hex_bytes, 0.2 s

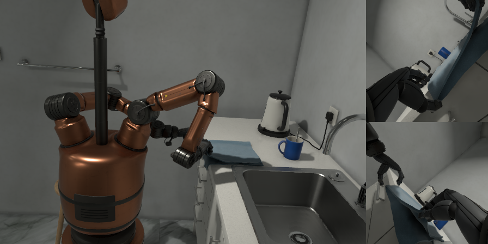R 148 629 1305, 37 71 60, 38 -71 60, 0, tips 11 33 106, 14 44 106, 1 41 107, -11 39 103. L 123 675 1502, 69 72 9, -71 70 -9, 49, tips 13 -8 104, 17 -70 105, 4 -71 105, -10 -72 102. Camera 1590, 3 35 93, 100 -7 0

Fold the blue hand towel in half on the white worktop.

7CD7EA7A3800800800FFF80080080080080080080080080080080080080080080080080080062C800800800800800800800800800800800800
